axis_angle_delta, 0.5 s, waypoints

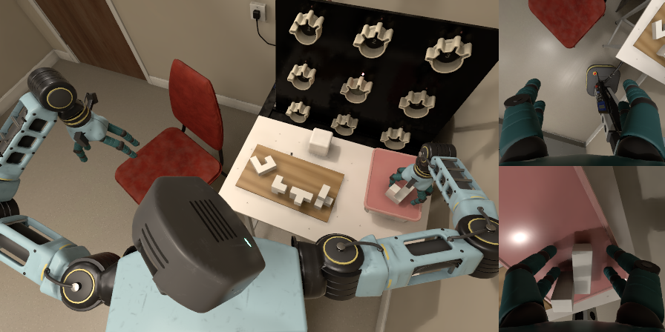R 364 -584 91, -2 0 -100, -79 -62 1, 69, tips 19 -43 131, 19 42 131, -19 42 131, -19 -42 131. L 399 290 411, 0 0 -100, 0 -100 0, 112, tips 19 66 131, 19 -66 131, -19 -66 131, -19 66 131. Base. Camera -26 -112 1020, 49 5 -87, -4 -100 -8

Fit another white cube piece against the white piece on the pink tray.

right position: 0.0 0.0 2.0; rotation: -1.00 0.09 -0.01 0.7; gripper: 7.3; thumb: 0.0 -0.2 0.0; index: 0.0 0.2 0.0; middle: 0.0 0.3 0.0; ring: 0.0 -0.3 0.0
left position: 0.0 0.0 0.0
base: 0.0 0.0 0.0
